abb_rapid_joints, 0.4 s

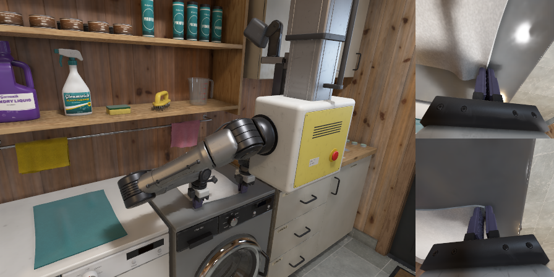R joints 83 21 -128 122 -126 63 24, 334 -80 17, 9 0 -100, -100 0 -9, 8. L joints 45 50 -83 126 45 -83 -13, 342 191 16, 9 -1 -100, -100 1 -9, 3. Torso joints 419. Base. Camera -472 722 653, 78 -55 -31, -57 -82 4
T_ROB_R: MoveAbsJ [82.5,21.3,-127.9,122.0,-126.2,63.2,24.1], vmax, fine, tool0;
T_ROB_R: g_MoveTo 8.3;
T_ROB_L: MoveAbsJ [44.7,49.8,-83.5,126.3,44.7,-82.9,-13.1], vmax, fine, tool0;
T_ROB_L: g_MoveTo 2.6;
Set_torso [418.7];
Set_base [0.0,0.0,0.0];

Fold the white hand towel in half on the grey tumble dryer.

T_ROB_R: MoveAbsJ [85.9,22.6,-125.9,124.9,-120.2,64.0,22.0], vmax, fine, tool0;
T_ROB_R: g_MoveTo 6.1;
T_ROB_L: MoveAbsJ [47.3,50.3,-81.6,129.6,49.9,-87.2,-12.4], vmax, fine, tool0;
T_ROB_L: g_MoveTo 0.0;
